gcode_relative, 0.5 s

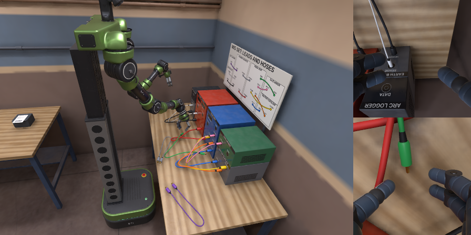R 519 100 68, -2 -2 -100, -78 63 0, 41, tips 0 -30 146, 12 28 147, -12 28 147. L 481 494 309, 34 -7 -94, 20 98 0, 60, tips 0 39 137, 12 -38 138, -12 -38 138. Base. Camera 145 -1143 1061, 20 80 -56, 98 -21 4

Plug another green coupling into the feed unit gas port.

T1 G91 G1 X0.4 Y0.3 Z-0.4 A-0.3 B0.0 C0.0 S30.0
T1 M100 (thumb) 0.0 4.2 -0.5
T1 M100 (index) 0.0 -3.4 0.0
T1 M100 (middle) 0.0 -3.4 0.0
T2 G91 G1 X0.0 Y0.0 Z0.0 A0.0 B0.0 C0.0 S59.9
